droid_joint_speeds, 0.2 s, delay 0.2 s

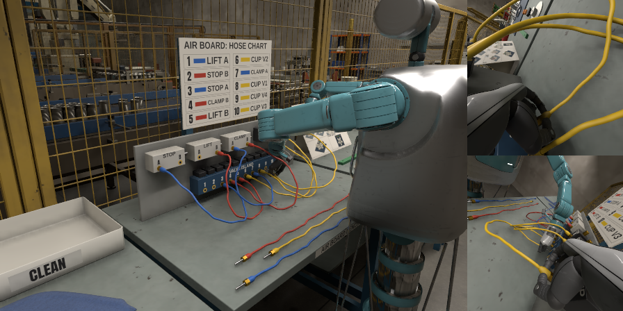R joints 85 44 -83 61 119 -77 -78, 543 -271 174, 2 0 -100, 0 100 0, 1, tips 19 35 106, 19 58 107, 7 45 63. L joints 78 3 -103 61 70 -39 -21, 552 -51 30, 33 22 -92, -16 97 18, 1, tips 17 -36 105, 19 -59 107, 7 -45 63. Torso joints 379. Base. Camera -261 985 541, 68 -67 -30, -70 -71 0

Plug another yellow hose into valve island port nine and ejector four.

[0.00, 0.00, 0.00, -0.01, 0.00, 0.00, 0.00, 1.00, 0.000, 0.000, 0.000, 0.000, 0.000, 0.000, 0.000, 0.000, 0.000, 0.00, 0.00, 0.00, -0.01, 0.00, 0.00, -0.01, 1.00, 0.000, 0.000, 0.000, 0.000, 0.000, 0.000, 0.000, 0.000, 0.000, 0.000, 0.000, 0.000, 0.00]
